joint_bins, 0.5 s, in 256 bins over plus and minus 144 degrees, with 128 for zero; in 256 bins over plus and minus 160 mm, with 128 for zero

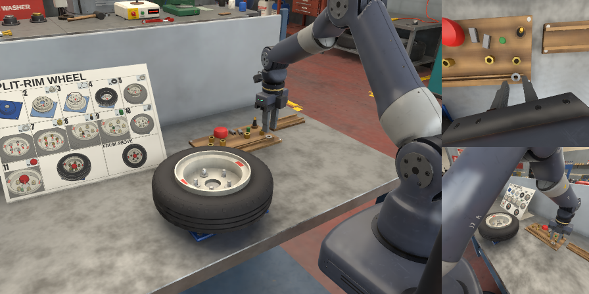R joints 8 53 65 0 62 -21, 610 -77 58, 0 0 -100, 22 -98 0, 30. Torso joints 530. Base. Camera -202 661 573, 73 -49 -48, -55 -83 2

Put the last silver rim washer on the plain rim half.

128 129 128 128 126 128 69 128 128 128 128
